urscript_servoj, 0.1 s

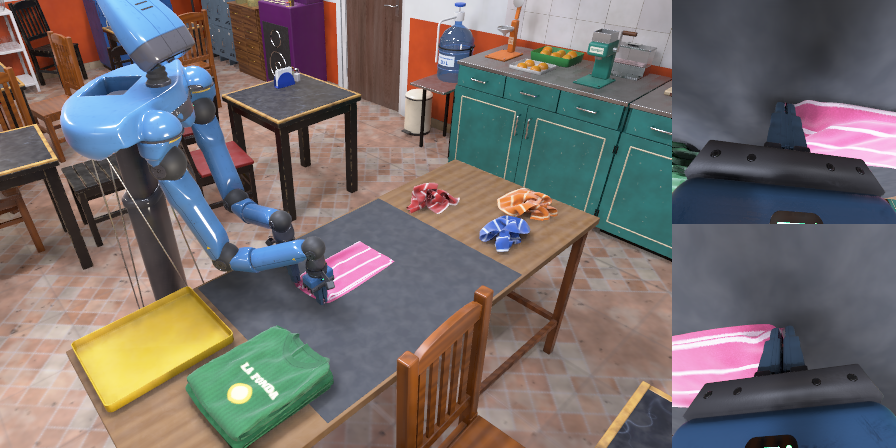R joints 14 16 95 4 -108 -143, 525 -309 815, 6 5 -100, -76 -65 -8, 7. L joints -51 24 84 0 -93 1, 429 -207 823, 17 -19 -97, 76 65 0, 2. Torso joints 631. Base. Camera 617 -1591 1981, -2 83 -56, 100 0 -3
servoj([0.2372, 0.2770, 1.6650, 0.0632, -1.8909, -2.4940]) # right
rq_move(235) # right
servoj([-0.8817, 0.4123, 1.4677, -0.0054, -1.6261, 0.0203]) # left
rq_move(250) # left
set_torso([0.631])
set_base([0.000, 0.000, 0.0000])

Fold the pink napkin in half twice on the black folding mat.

servoj([0.2357, 0.2824, 1.6523, 0.0656, -1.8916, -2.4927]) # right
rq_move(239) # right
servoj([-0.8796, 0.4146, 1.4589, -0.0037, -1.6252, 0.0188]) # left
rq_move(255) # left
set_base([0.000, 0.000, -0.0004])
